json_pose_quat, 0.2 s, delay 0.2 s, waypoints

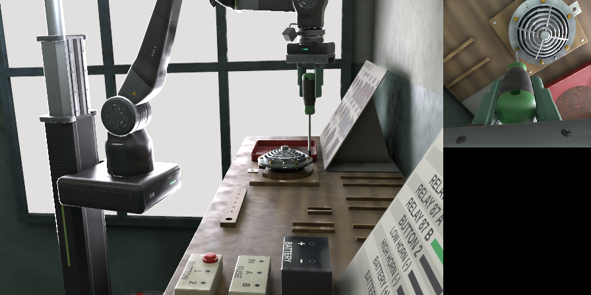R 627 -35 220, 0 0 -100, -96 28 0, 31. Base. Camera 893 -1253 378, -38 90 -23, 92 38 -4
{"arm": {"position": [0.627, -0.035, 0.220], "rotation": [0.002, -0.602, 0.798, 0.001], "gripper": 0.031}, "base": [0.000, 0.000, 0.000]}

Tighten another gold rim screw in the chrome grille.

{"arm": {"position": [0.630, -0.037, 0.218], "rotation": [0.000, -0.210, 0.978, 0.000], "gripper": 0.021}}
